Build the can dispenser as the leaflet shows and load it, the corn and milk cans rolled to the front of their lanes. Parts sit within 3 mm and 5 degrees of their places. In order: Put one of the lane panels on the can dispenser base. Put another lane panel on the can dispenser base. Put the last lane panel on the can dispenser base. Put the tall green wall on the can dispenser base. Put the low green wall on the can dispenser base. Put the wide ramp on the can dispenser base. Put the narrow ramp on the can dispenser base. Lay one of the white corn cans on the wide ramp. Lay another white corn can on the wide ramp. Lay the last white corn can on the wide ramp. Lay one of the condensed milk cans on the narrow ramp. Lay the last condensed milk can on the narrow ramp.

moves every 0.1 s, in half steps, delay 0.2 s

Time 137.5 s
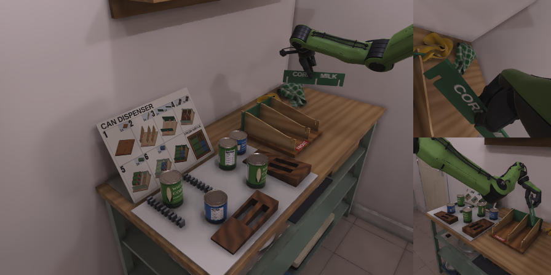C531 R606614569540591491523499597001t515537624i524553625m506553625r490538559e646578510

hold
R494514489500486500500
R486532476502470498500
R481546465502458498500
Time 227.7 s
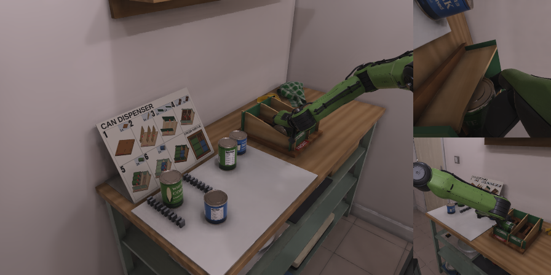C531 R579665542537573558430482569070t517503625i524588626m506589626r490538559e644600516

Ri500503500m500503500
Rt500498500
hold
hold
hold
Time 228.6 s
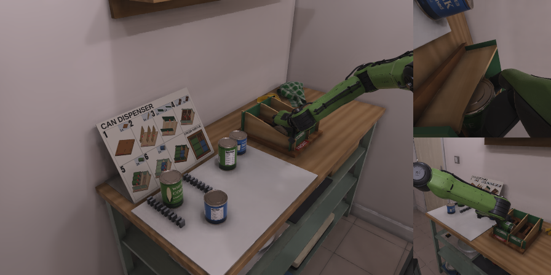C531 R579665542537573558430482569077t516499624i524592626m506592626r490538559e644600515

R500482498e500486500
R500468500e500470498
R502452502e500456500
R502444500e498450502
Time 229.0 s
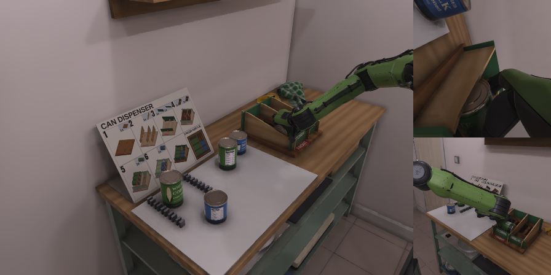C531 R579661541537573558430482569077t516500624i524592626m506592626r490538559e644597516

R500444500i500501500m500501500r500501502e498452500
R500450502r500501503e498454500
R502452502r500501504e500456500
R502460500t499500500r500501505e502460498
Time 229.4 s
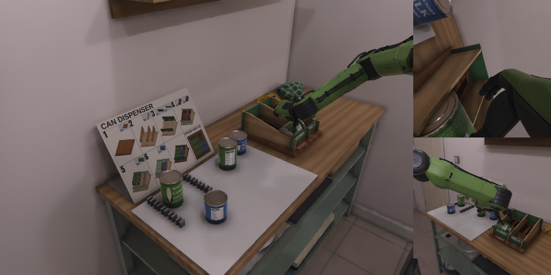C531 R579650541537572559430481568078t516500624i524592626m506593626r490539560e643586516

R502476500i499501500r500501504e504474497
hold
hold
hold
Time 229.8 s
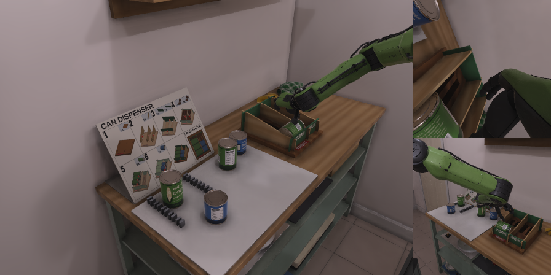C531 R579645541537573558430482569078t515500624i524593626m506593626r490540565e644580516

Rr500500501
hold
R487494494499502506500t500493500i500507500m500508500
R462488491495502517500
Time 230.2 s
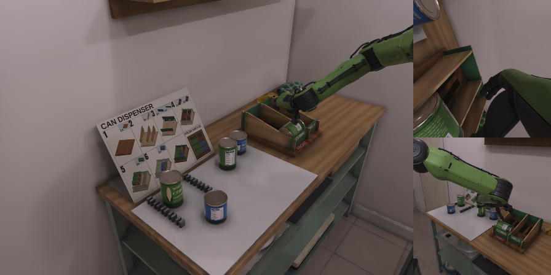C531 R579645542537573558430482569078t515500624i523593626m506593626r490540566e644580516

R437486487489504530500t500495500
R420490484485504539500
R414494483480506544500
R417498480478506545500
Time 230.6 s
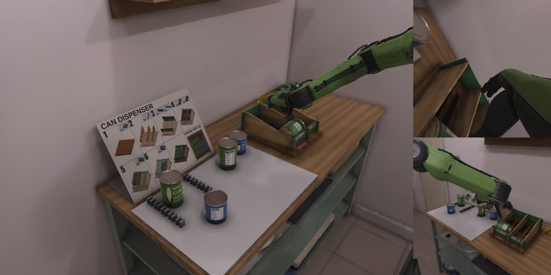C531 R567643539523583551436473572093t515493624i523600626m506601626r490540566e641584514

R419498478478506545500
R421496478475506543500
R419496478475506543500
R419496478473506543500
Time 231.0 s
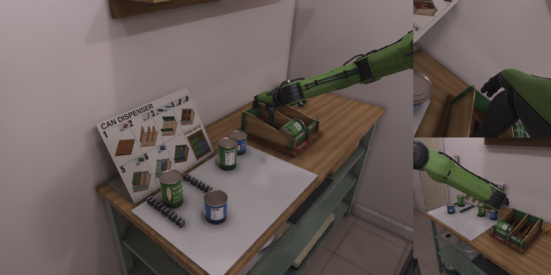C531 R549642534497594535450468580092t515493625i523600626m506601626r490540566e636592509

R420492476473506543500
R424488475473506541500
R424486475473508541500
R424486475471508542500
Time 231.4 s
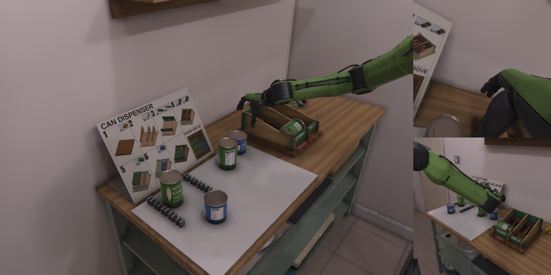C531 R531641529468593517464471589092t515493625i523600626m506601626r490540566e630600504

R426484473471508540500
R427482468471506540500
R427480466468506538500
R427482468468508538500
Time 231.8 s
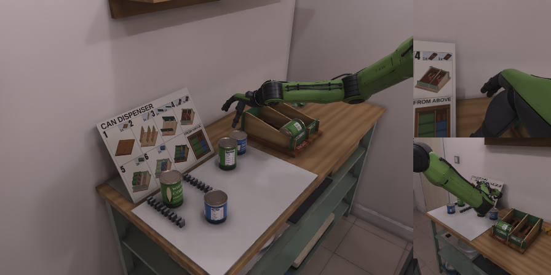C531 R516638523446584502475481595092t515493625i523600626m506601626r490540566e624604499

R436482473471506534500
R449486479476504527500
R467490488485502517500
R487494496
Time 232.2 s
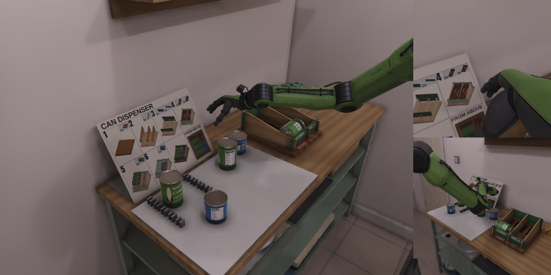C531 R499634516425564487482499598092t515493625i523600626m506601626r490540566e614609491

hold
hold
hold
hold
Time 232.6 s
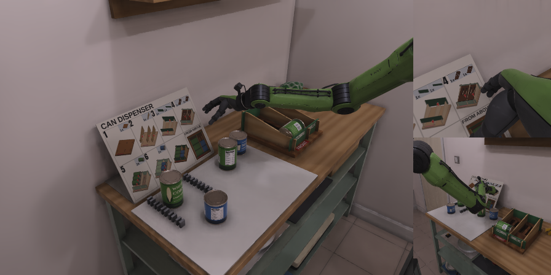C531 R498634515422562486483501598092t515493625i523600626m506601626r490540566e613609490

R500500500
R500500502
hold
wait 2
B500500504
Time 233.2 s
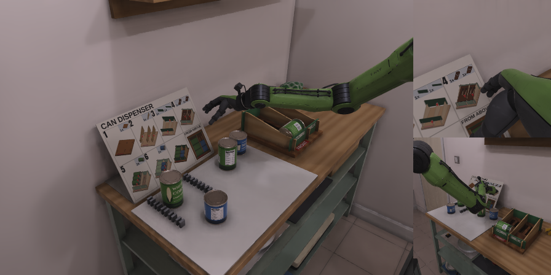C531 R498634516423562486483501598092t515493625i523600626m506601626r490540566e613609490

B500500516
B500500533
R497500496 B500500549
R497500494 B500500561
B500500567
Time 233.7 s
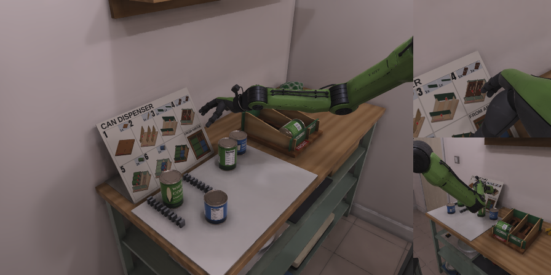C531 R491634505424562481476501597092t515493625i523600626m506601626r490540566e605609485

R500498498 B500500568
B500500563
B500500553
B500500539
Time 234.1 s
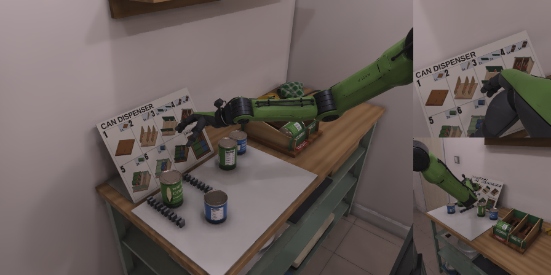C531 R474634473428562468460501592092t515493625i523600626m506601626r490540566e592609476

R500500502 B500500523
R501500504
R503500506
hold
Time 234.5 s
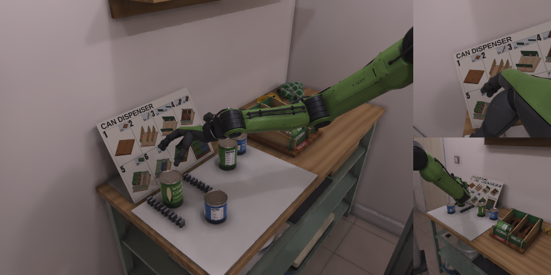C531 R466634449433562459449501586092t515493625i523600626m506601626r490540566e583609466

hold
R500500498500500500500
hold
hold
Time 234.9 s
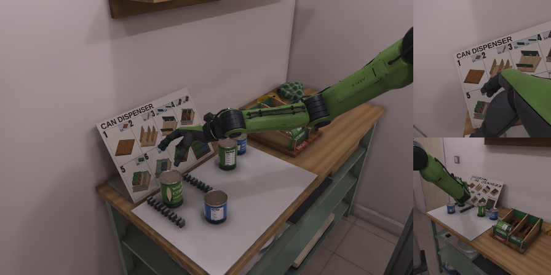C531 R466634450432562459449501586092t515493625i523600626m506601626r490540566e583609467

R499494496
R498490490
hold
hold
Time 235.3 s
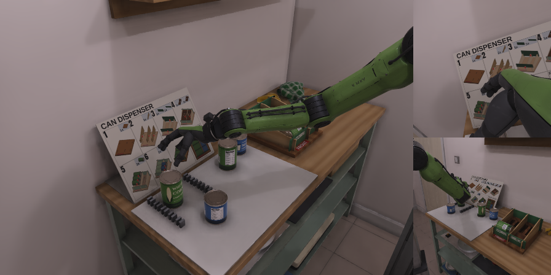C531 R466633450432562460449501586092t515493625i523600626m506601626r490540566e583609467

R500498500
hold
hold
hold
R500498498
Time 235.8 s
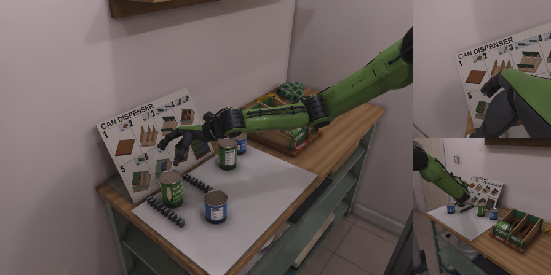C531 R466632449432562460449501586092t515493625i523600626m506601626r490540566e583609466

hold
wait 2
R500504498
R500512498e500512500
R500526500e500528502
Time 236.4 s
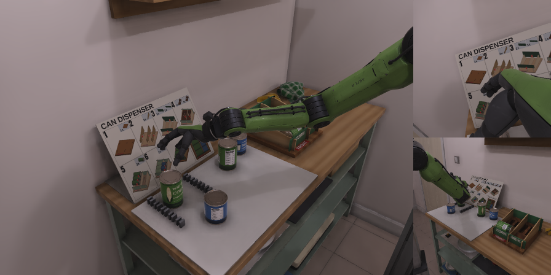C531 R466633449433562459449501586092t515493625i523600626m506601626r490540566e582609466

R500540500e500540502
R500550500e502546500
R500558498e502548498
R502552498e502546500
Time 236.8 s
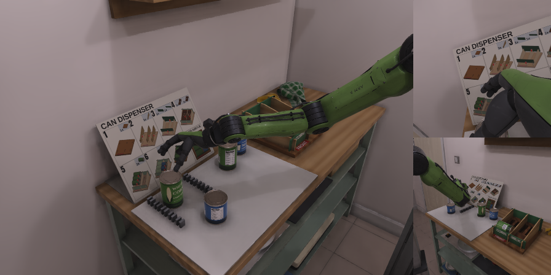C531 R466640449433562459449501586092t515493625i523600626m506601626r490540566e582617466

R502546500e500544500
R500546500e500544500
R500548500e500544500
R500546498e500544500
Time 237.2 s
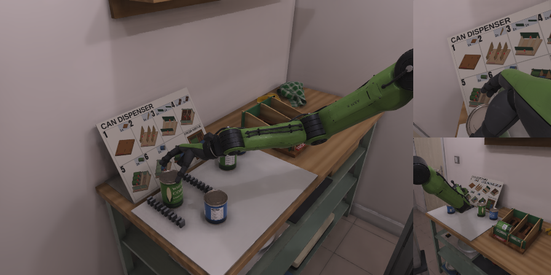C531 R466650449433562459449501586092t515493625i523600626m506601626r490540566e583624466

R500542498e500544500
R500544498e500544500
R500544500e500544500
R500540500e500544502
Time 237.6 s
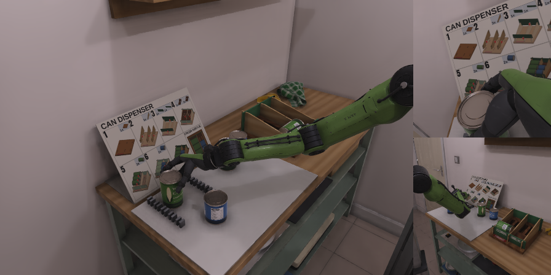C531 R466660449433562459449501586092t515493625i523600626m506601626r490540566e583634466

R500526500e501536504
R502512500
hold
hold
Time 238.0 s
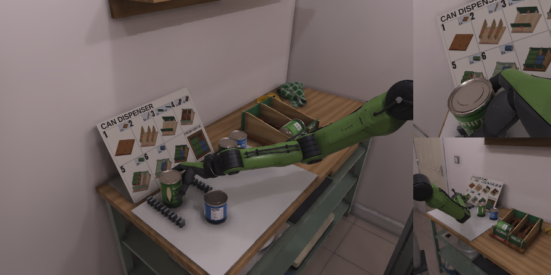C531 R466667449432562460449501586092t515493625i523600626m506601626r490540566e582644466

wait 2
Rt500506500i500494500m500494500
Rt500511500i500489500m500489500
Rt500510500i500490500m500489500
Rt500509500i500490500m500489500
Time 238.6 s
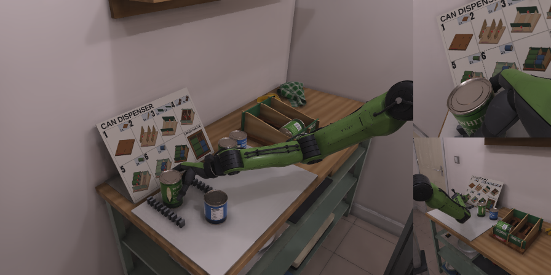C531 R466667449433562459449501586090t515495625i523599626m506599626r490540566e583644466

Rt500501500i501500500m500499500
Rt501515500i500494500m500493499r500501498
Rt502533497i499486500m500485498r500500497
Rt503544492i498479499m499479496r500500497
Rr500500497
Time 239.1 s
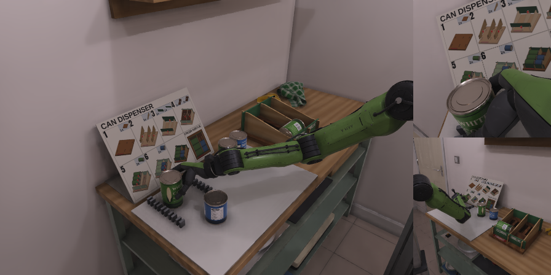C531 R466667449433562459449501586069t515505625i524589626m506589625r490540565e583644466

Rt503544490i498477498m499477495r500500497
Rr500500497
Rr500500497
Rr500501497
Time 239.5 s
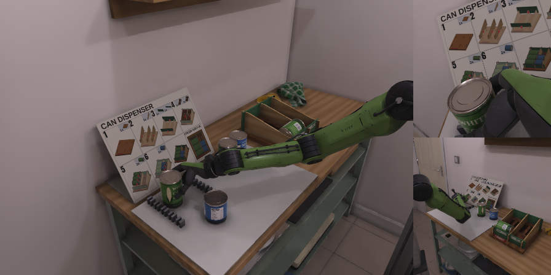C531 R466667449433562459449501586067t515507625i523589626m506589625r490540561e583644466

hold
hold
Rm500477495r500501498
hold
hold
R500500502r500501499
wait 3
Rr500496502
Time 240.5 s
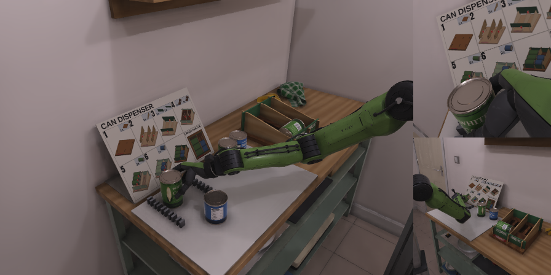C531 R466667449432562460449501586067t515507625i523588626m506589625r490542556e583644466

hold
Rr500496502
Rr500498501
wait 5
R500496500
R500488500e500488500
R500474498e500474500
R500456498e500462500
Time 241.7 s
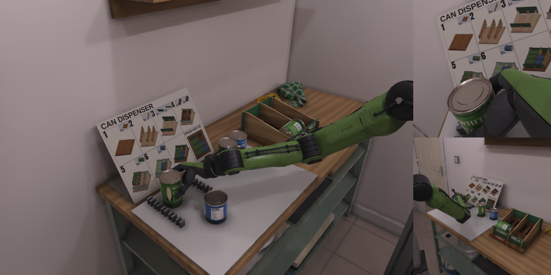C531 R466667449433562460449501586067t515507625i523588626m506589625r490538558e583643466

R502444498e500456502
R502438500e499452504
R502442500e501452504
R502448500e500454502
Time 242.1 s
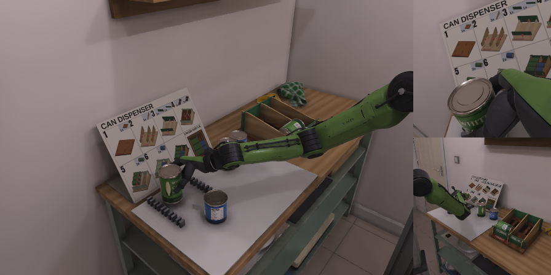C531 R466660449432562460449501586067t514507625i523588626m506589625r490538558e582637466

R502452500e500456502
R502452500e500456502
R502450500e500454502
R502450500e500454502
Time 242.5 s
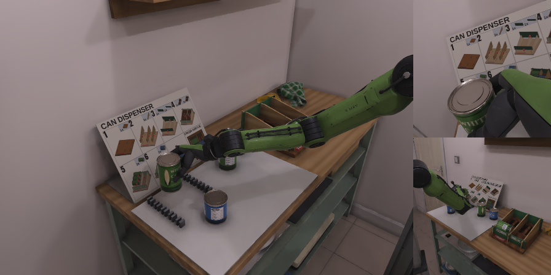C531 R466649449432562460449500586067t514507625i523588626m506589625r490538558e582626467

R502452500e500456502
R502450500e500456502
R502452500e500456502
R502456500e502456500
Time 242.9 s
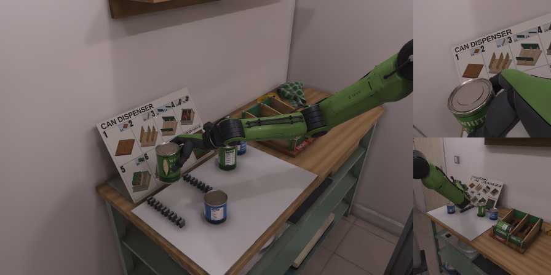C531 R466639449432562460449500586067t514507625i523588626m506589625r490538558e582616467

R502468500e502462498
R502482500
hold
hold
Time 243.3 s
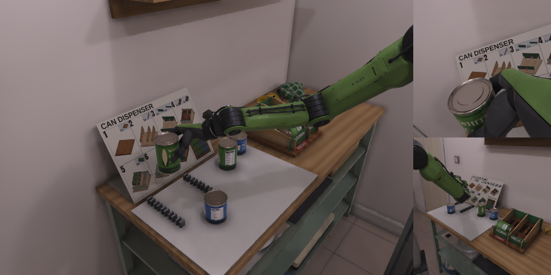C531 R466630449432562460449501586067t514507625i523588626m506589625r490538558e582606466

hold
hold
hold
B500500495
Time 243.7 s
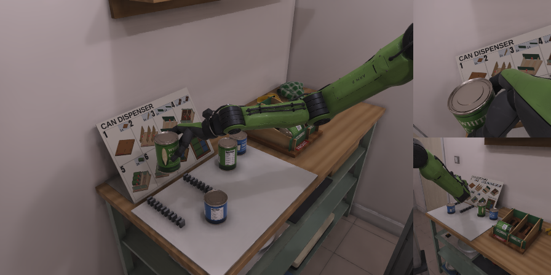C531 R466630449432562460449501586067t514507625i523588626m506589625r490538558e582606466

R502496498 B500500483
B500500467
R505496503 B500500452
R505496505 B500500440
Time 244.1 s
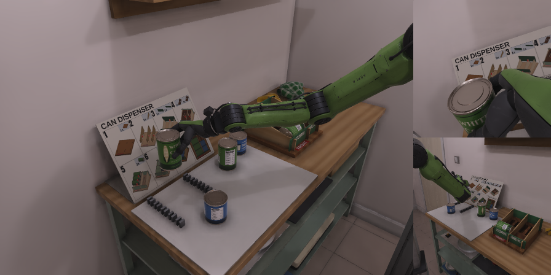C531 R468630458431562463453501588067t514507625i523588626m506589625r490538558e586606470

B500500432
R504498499 B500500429
B500500431
B500500437
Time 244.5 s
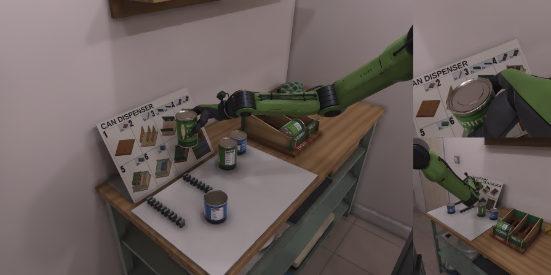C531 R484630495425562477471501596067t514507625i523588626m506589625r490538558e602606483

B500500447
B500500459
R499496496 B500500475
hold
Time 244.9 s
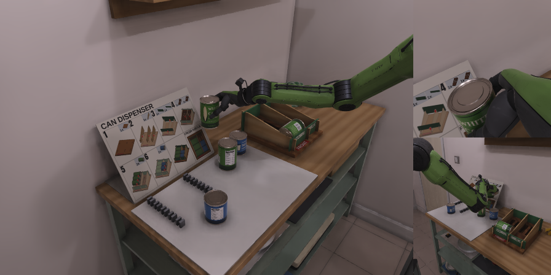C531 R501630520422562489486501599067t514507625i523588626m506589625r490538558e614606491

R497496494
hold
hold
hold
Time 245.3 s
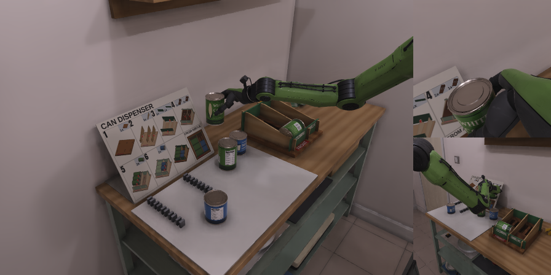C531 R504630524422562491489501599067t514507625i523588626m506589625r490538558e618606492

R515498505507498493500
R527500513516496485500
R540502521524494475500
R547502524527492471500
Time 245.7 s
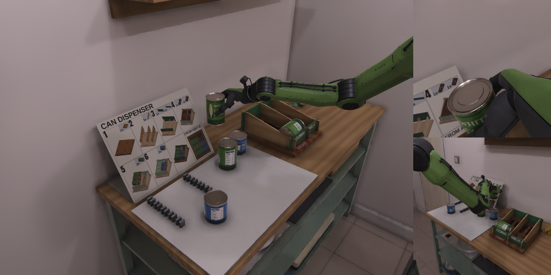C531 R507630526425566493487496599067t514507625i523588626m506589625r490538558e620606494

R549500526529492468500
R549498524529492466500
R551498523529492466500
R551496523527492467500
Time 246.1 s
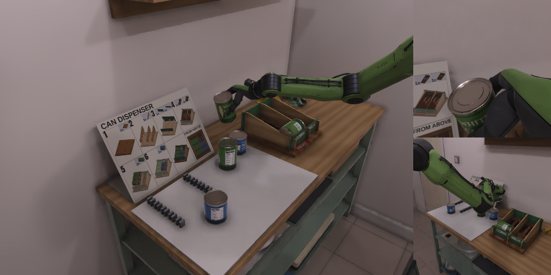C531 R517631532443582505479480596067t514507625i523588626m506589625r490538558e625602499

R553496521527492467500
R552496519526492465500
R552494517526492465500
R552494517524492465500
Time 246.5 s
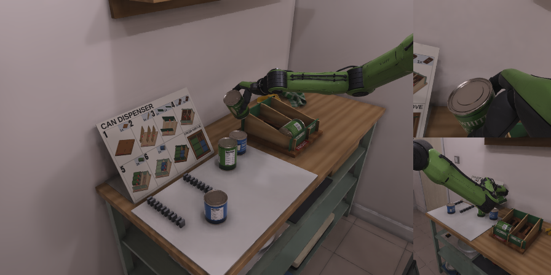C531 R527631537461590518468469590067t514507625i523588626m506589625r490538558e629599503

R554494519524492463500
R553494523524492463500
R555502525522494462500
R560514526519494460500
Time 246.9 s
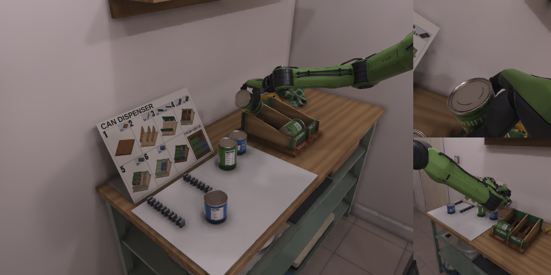C531 R541630542487593535452464580067t515507625i523588626m506589625r490538558e635592509

R559520524517494460500
R559518524515494461500
R563518521515494459500
R564518519513494459500
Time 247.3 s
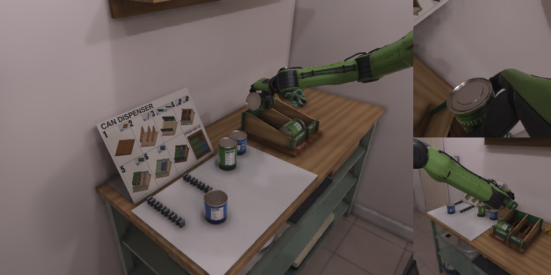C531 R552634548509589545440469573067t516507625i523588626m506589625r490538558e638589511

R552514517510494468500
R535508512508496476500
R519502505504498487500
hold
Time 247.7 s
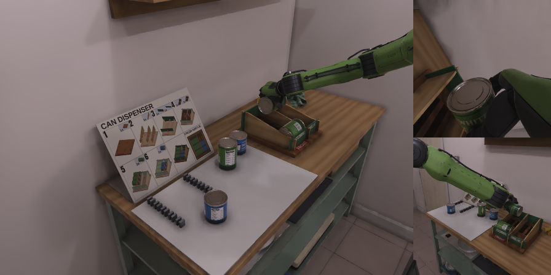C531 R565638552529579554430479568067t516507625i523588626m506589625r490538558e642587513

R500496498
hold
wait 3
R499496496
hold
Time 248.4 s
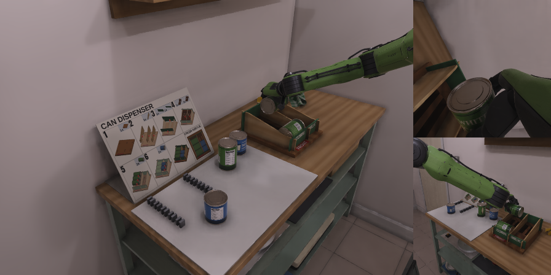C531 R566638553532577555429481568067t516507625i523588626m506589625r490538558e642586513

hold
hold
R498492500502498498500
R494486503
R494488503502498498500
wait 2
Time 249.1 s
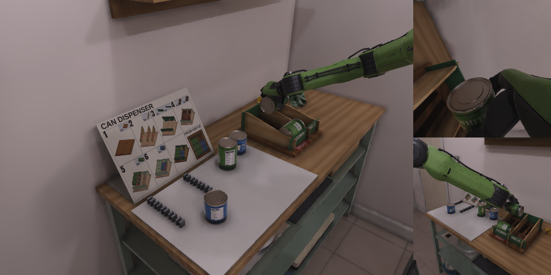C531 R566637553532577556428482567067t517507625i523588626m506589625r490538558e642586513

hold
R499500496
R499510496e500514500
R500526498e500528500
R500542498e500540500
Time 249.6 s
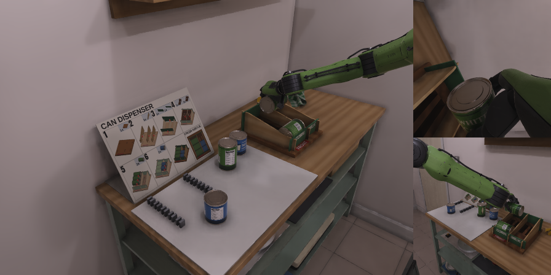C531 R565637553532576556427482566067t517507625i523588626m506589625r490538558e642586513

R500550498e500548498
R499552496e500550498
R499546496e500546498
R497542496e500544500
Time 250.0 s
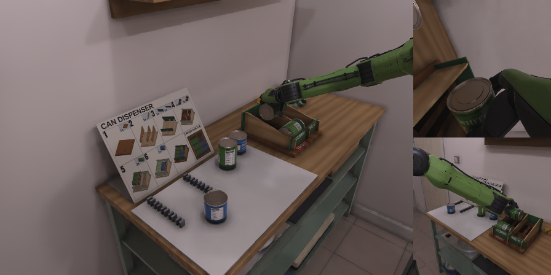C531 R566647554532577556427482566067t517507625i523588626m506589625r490538558e642594513

R498542498e500544500
R500544498e500544500
R499538496e500542502
R499526496e499536504
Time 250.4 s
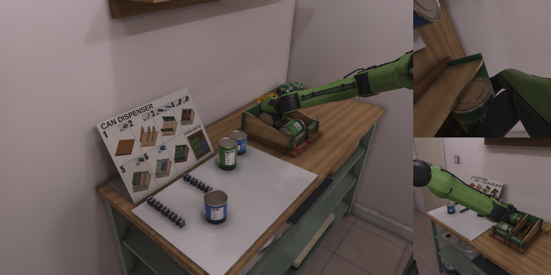C531 R566658554532577556427482566067t517507625i523588626m506589625r490538558e642607513

R500510498e499522504
R500500498
R500496498
hold
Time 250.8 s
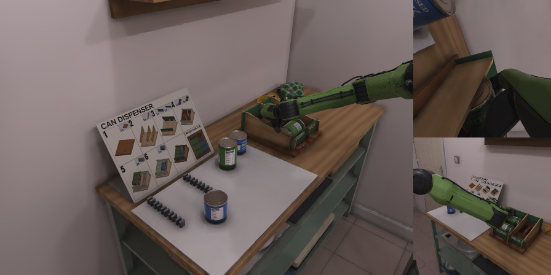C531 R565662553532576556427482566067t517507625i523588626m506589625r490538558e642611513

hold
R500500498t501536494i499482499m500482497
Rt500514499i499493500m500493499
R502498498t500499500i500501500m500501500
Rt500498500i500502500m500502500
Rt500498500i500503500m500503500
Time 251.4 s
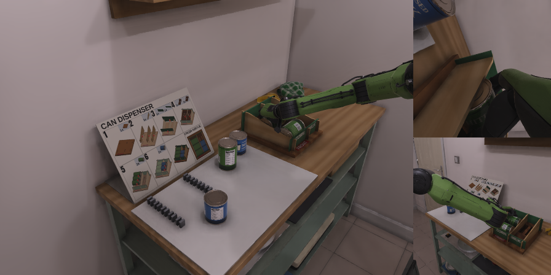C531 R566662553532576556427482566069t517505625i523589626m506589625r490538558e642611513

Rt499497500i500504500m500504500
Rm500503500
Rt500498500i500500501
R498500500t500499500i500498500
